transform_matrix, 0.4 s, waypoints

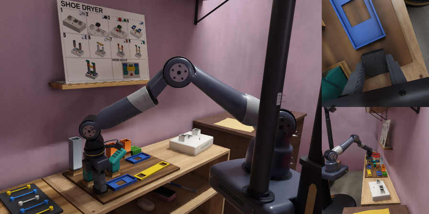R 296 533 757, 4 -14 -99, -96 -28 0, 39. Base. Camera -557 690 1227, 89 -40 -20, -40 -92 5
matrix: 0.280 -0.959 0.044 0.296 -0.949 -0.284 -0.135 0.533 0.142 -0.003 -0.990 0.757; gripper: 0.039
base: 0.000 0.000 0.000

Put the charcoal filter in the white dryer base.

matrix: 0.281 -0.959 0.043 0.298 -0.949 -0.284 -0.136 0.532 0.142 -0.003 -0.990 0.770; gripper: 0.029
